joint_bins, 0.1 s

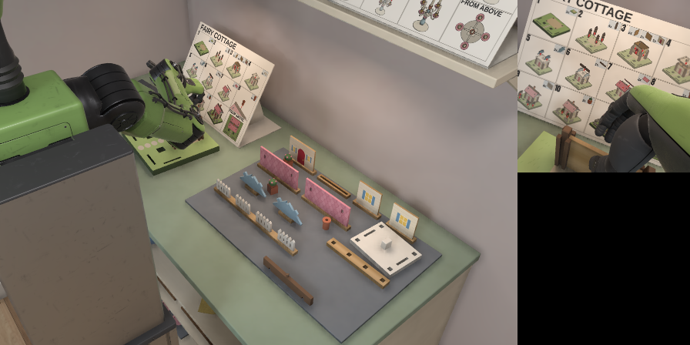R joints 25 38 64 -69 84, 558 -579 947, 31 -2 -95, 2 -100 2, 26, tips 15 27 124, 24 67 125, 7 67 125, -10 40 66. Torso joints 813. Base. Camera -744 92 1859, 62 -46 -64, -59 -81 1

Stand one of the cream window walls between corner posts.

126 131 136 118 124 74 128 128 128 128 128 128 128 128 128 128 128 128 128 128 128 128
